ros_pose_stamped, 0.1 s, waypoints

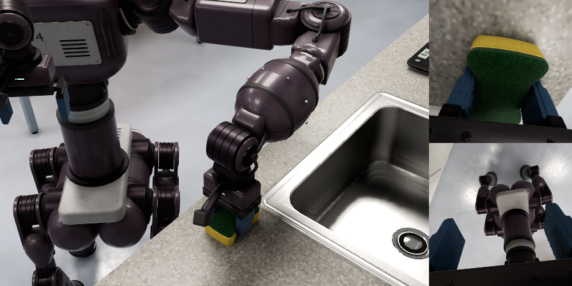R 459 19 1110, 0 0 -100, 0 -100 0, 94. L 581 366 931, 0 0 -100, -71 -71 0, 51. Camera 1215 300 1633, -77 5 -63, 7 100 -1
right_pose: {position: {x: 0.4587, y: 0.0188, z: 1.1096}, orientation: {x: -1.000, y: 0.000, z: 0.000, w: 0.000}}
right_gripper: {position: 0.0940}
left_pose: {position: {x: 0.5815, y: 0.3664, z: 0.9310}, orientation: {x: -0.924, y: 0.383, z: -0.001, w: 0.001}}
left_gripper: {position: 0.0505}

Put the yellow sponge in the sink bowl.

right_pose: {position: {x: 0.4587, y: 0.0189, z: 1.1095}, orientation: {x: -1.000, y: 0.000, z: 0.000, w: 0.000}}
left_pose: {position: {x: 0.5822, y: 0.3654, z: 0.9305}, orientation: {x: -0.924, y: 0.383, z: 0.000, w: 0.000}}
left_gripper: {position: 0.0488}
